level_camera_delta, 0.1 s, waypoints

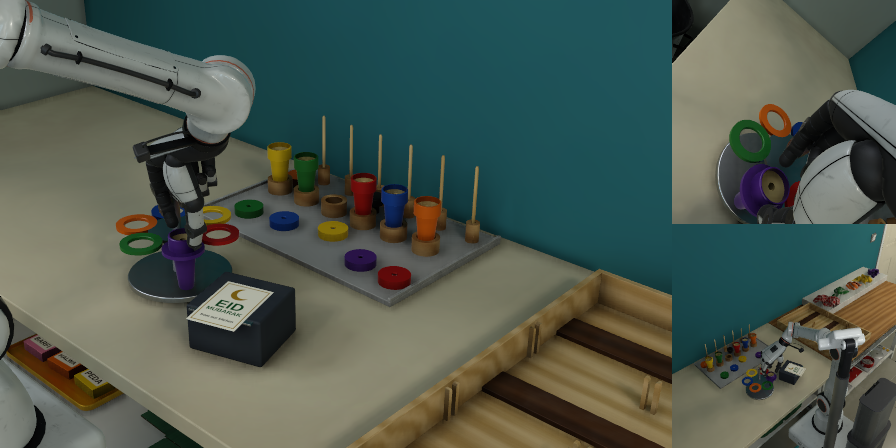R -231 652 1313, 4 100 9, -56 -5 82, 32, tips 21 30 176, 22 104 178, 9 62 105, -14 57 94, -30 55 85. Base. Camera 779, 0 44 90, 100 0 0

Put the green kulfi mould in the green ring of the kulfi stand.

R500455500499500499499t500500500i500500500m500500500r500500499l500500500 B500500500
